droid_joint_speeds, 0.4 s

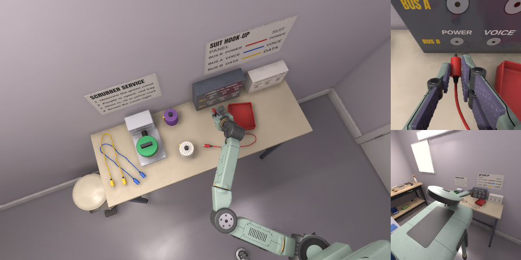R joints -49 100 85 89 109 59 -42, 950 21 77, 70 -7 -71, -10 -100 0, 16. Torso joints 585. Base. Camera 567 335 1268, 28 -14 -95, -44 -90 0

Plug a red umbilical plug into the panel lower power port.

[0.11, -0.04, 0.03, -0.17, 0.03, -0.06, 0.05, 1.00, 0.000, 0.000, 0.000, 0.000]
